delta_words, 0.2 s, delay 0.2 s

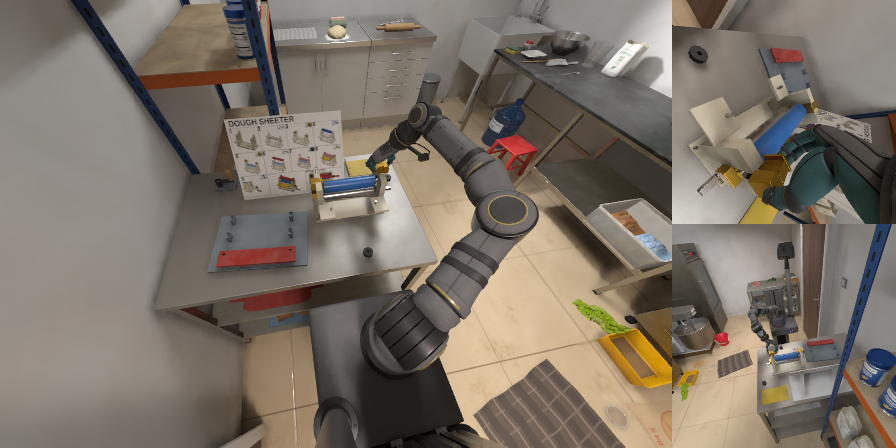R 150 507 590, 14 91 39, -97 21 -15, 34, tips 10 13 104, 19 60 105, 4 61 105. Base. Head -11 55. Camera 704, 0 82 57, 100 0 0

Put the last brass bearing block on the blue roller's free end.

R right 5 down 6 tipnear 1 tipleft 5 close 15t504536488i498479493m499487495 B500500500
